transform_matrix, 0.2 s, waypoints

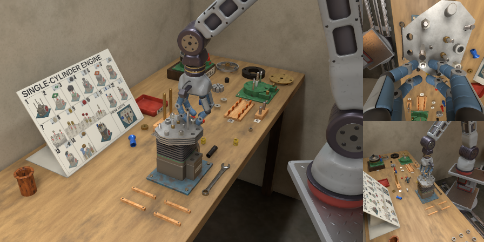R 659 -218 188, -3 -6 -100, 88 -47 0, 18, tips 18 -17 146, 18 17 146, -18 12 144, -18 -11 144. Base. Camera 755 753 761, -5 -85 -52, -100 6 0
matrix: 0.474 0.880 -0.030 0.659 0.878 -0.475 -0.064 -0.218 -0.071 0.004 -0.997 0.188; gripper: 0.018; thumb: 0.018 -0.017 0.146; index: 0.018 0.017 0.146; middle: -0.018 0.012 0.144; ring: -0.018 -0.011 0.144
base: 0.000 0.000 0.000

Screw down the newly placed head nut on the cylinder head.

matrix: 0.474 0.880 -0.033 0.660 0.878 -0.475 -0.063 -0.218 -0.071 0.001 -0.998 0.188; gripper: 0.017; middle: -0.018 0.014 0.145; ring: -0.018 -0.013 0.145
